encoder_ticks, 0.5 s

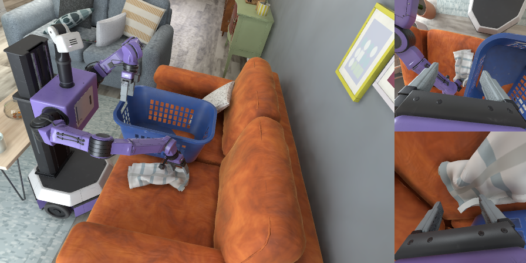R joints 102 18 59 67 -70 -57 -3, 703 -99 94, 42 8 -90, -86 36 -37, 80. L joints 135 22 94 90 101 110 -139, 379 -34 465, 0 -31 -95, 0 95 -31, 94. Torso joints 400. Camera 713 -1031 1202, 3 76 -65, 98 13 18
3209,2250,2721,2811,1249,1395,2013,80,3580,2299,3112,3069,3200,3299,466,94,400

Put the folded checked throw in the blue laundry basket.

3329,2340,2698,2979,1384,1270,2256,80,3580,2299,3112,3069,3199,3299,466,94,400
